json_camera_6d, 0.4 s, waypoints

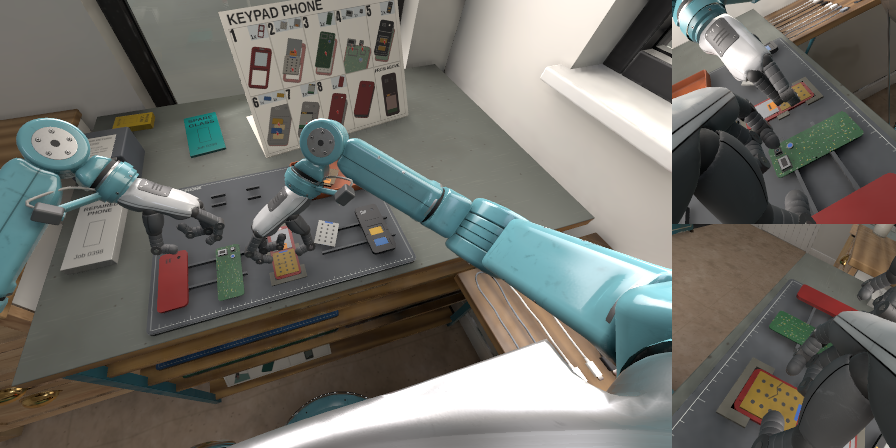R -93 65 515, 10 81 57, -96 24 -17, 25, tips 16 19 107, 17 74 108, 6 44 74. L -246 45 489, 10 81 57, -96 23 -17, 29, tips 16 -17 107, 16 -77 107, 6 -43 74. Base. Camera 480, 0 -58 -81
{"right": {"position": [-0.093, 0.065, 0.515], "rotation": [0.273, 0.533, -0.801, -0.957, 0.236, -0.169], "gripper": 0.025, "thumb": [0.016, 0.019, 0.107], "index": [0.017, 0.074, 0.108], "middle": [0.006, 0.044, 0.074]}, "left": {"position": [-0.246, 0.045, 0.489], "rotation": [0.269, 0.530, -0.804, -0.958, 0.235, -0.166], "gripper": 0.029, "thumb": [0.016, -0.017, 0.107], "index": [0.016, -0.077, 0.107], "middle": [0.006, -0.043, 0.074]}, "base": [0.000, 0.000, 0.000]}

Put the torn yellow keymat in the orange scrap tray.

{"right": {"position": [-0.092, 0.075, 0.529], "rotation": [0.273, 0.533, -0.800, -0.957, 0.234, -0.171], "gripper": 0.025, "thumb": [0.016, 0.019, 0.107], "index": [0.017, 0.073, 0.108], "middle": [0.006, 0.044, 0.074]}, "left": {"position": [-0.246, 0.044, 0.490], "rotation": [0.270, 0.529, -0.805, -0.958, 0.233, -0.168], "gripper": 0.029, "thumb": [0.016, -0.016, 0.106], "index": [0.017, -0.077, 0.107], "middle": [0.006, -0.044, 0.074]}, "base": [0.000, 0.000, 0.000]}
